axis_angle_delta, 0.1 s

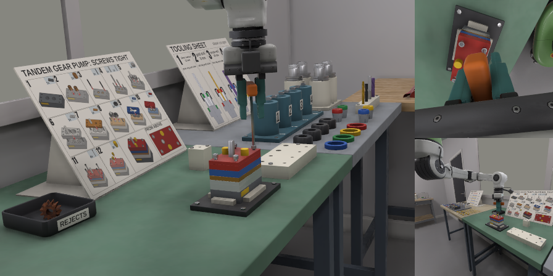R 622 -267 999, 0 0 -100, -100 -8 0, 21. Base. Camera 612 724 1169, 10 -97 -21, -99 -8 -6

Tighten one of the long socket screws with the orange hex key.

position: 0.0 0.0 0.7; rotation: 0.00 0.00 1.00 10.5; gripper: 0.0
base: 0.0 0.0 0.0
